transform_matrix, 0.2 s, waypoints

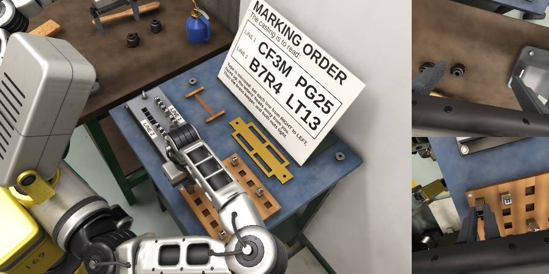R 307 -175 54, 0 0 -100, 97 -24 0, 12. L 518 322 164, 0 0 -100, -97 23 0, 110. Base. Camera 52 -487 912, 38 37 -85, 67 -74 -2
right matrix: 0.235 0.972 -0.003 0.307 0.972 -0.235 0.000 -0.175 0.000 -0.003 -1.000 0.054; gripper: 0.012
left matrix: -0.235 -0.972 0.000 0.518 -0.972 0.235 -0.002 0.322 0.002 -0.001 -1.000 0.164; gripper: 0.110
base: 0.000 0.000 0.000

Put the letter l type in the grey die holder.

right matrix: 0.236 0.972 -0.005 0.313 0.972 -0.236 -0.001 -0.159 -0.003 -0.004 -1.000 0.086; gripper: 0.000
left matrix: -0.235 -0.972 0.000 0.518 -0.972 0.235 -0.002 0.323 0.002 -0.001 -1.000 0.164
